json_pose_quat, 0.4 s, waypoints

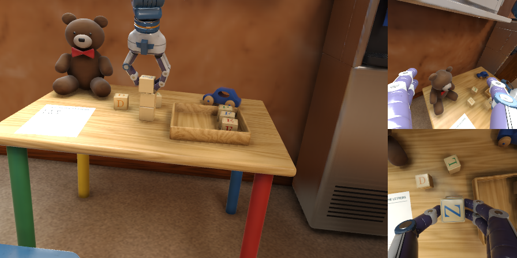R 595 -212 108, 30 1 -95, 1 -100 -1, 35, tips 0 -26 145, 12 27 146, -12 27 146. L 662 85 372, 76 -53 -36, -54 -84 10, 126, tips 0 75 145, 12 -74 147, -12 -74 147. Camera -284 -358 333, 93 1 -37, 5 -99 10
{"right": {"position": [0.595, -0.212, 0.108], "rotation": [0.004, -0.988, -0.002, -0.154], "gripper": 0.035, "thumb": [0.000, -0.026, 0.145], "index": [0.012, 0.027, 0.146], "middle": [-0.012, 0.027, 0.146]}, "left": {"position": [0.662, 0.085, 0.372], "rotation": [0.196, 0.800, -0.206, 0.528], "gripper": 0.126, "thumb": [0.000, 0.075, 0.145], "index": [0.012, -0.074, 0.147], "middle": [-0.012, -0.074, 0.147]}}

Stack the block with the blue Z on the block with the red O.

{"right": {"position": [0.597, -0.213, 0.107], "rotation": [0.003, -0.988, -0.001, -0.153], "thumb": [0.000, -0.027, 0.145]}, "left": {"position": [0.662, 0.085, 0.371], "rotation": [0.197, 0.800, -0.206, 0.528]}}
